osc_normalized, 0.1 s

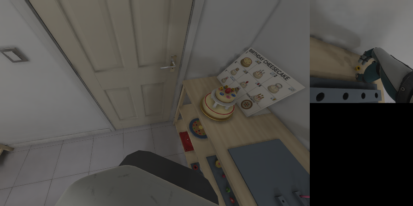R 285 -809 42, 0 0 -100, 26 -96 -1, 34, tips 15 22 125, 24 71 126, 6 71 126, -10 40 66, -22 39 59. Base. Camera 58 20 696, 55 22 -80, 37 -93 0

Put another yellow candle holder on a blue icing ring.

[0.002, -0.001, -0.020, 0.000, 0.000, 0.000, 0.29, 0.000, 0.000, 0.000, 0.000, 0.000, 0.000, 0.000, 0.000, 0.000, 0.000, 0.000, 0.000, 0.000, 0.000, 0.000, 0.000, 0.000, 0.000]
